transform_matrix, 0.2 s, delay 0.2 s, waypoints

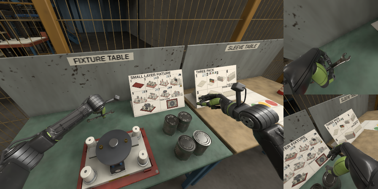R 514 -307 238, 55 60 -58, 74 -68 0, 23, tips 15 28 124, 24 66 126, 6 65 125, -10 41 66, -21 39 59. L 565 250 77, 1 0 -100, -85 -53 -1, 2, tips 18 -33 107, 19 -57 109, 7 -43 65, -10 -41 58, -21 -41 52. Base. Camera 110 -1 583, 80 0 -60, 0 -100 0
right matrix: 0.389 0.736 0.555 0.514 0.424 -0.677 0.601 -0.307 0.818 0.002 -0.575 0.238; gripper: 0.023; thumb: 0.015 0.028 0.124; index: 0.024 0.066 0.126; middle: 0.006 0.065 0.125; ring: -0.010 0.041 0.066; little: -0.021 0.039 0.059
left matrix: 0.530 -0.848 0.009 0.565 -0.848 -0.531 0.000 0.250 0.005 -0.008 -1.000 0.077; gripper: 0.002; thumb: 0.018 -0.033 0.107; index: 0.019 -0.057 0.109; middle: 0.007 -0.043 0.065; ring: -0.010 -0.041 0.058; little: -0.021 -0.041 0.052
base: 0.000 0.000 0.000

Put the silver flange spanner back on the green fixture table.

right matrix: 0.389 0.739 0.551 0.514 0.431 -0.674 0.600 -0.307 0.814 0.004 -0.580 0.238; index: 0.024 0.066 0.125; middle: 0.007 0.066 0.125; little: -0.022 0.039 0.059
left matrix: 0.760 -0.650 0.007 0.573 -0.650 -0.760 0.009 0.268 -0.001 -0.012 -1.000 0.058; gripper: 0.000; thumb: 0.018 -0.037 0.105; index: 0.020 -0.052 0.106
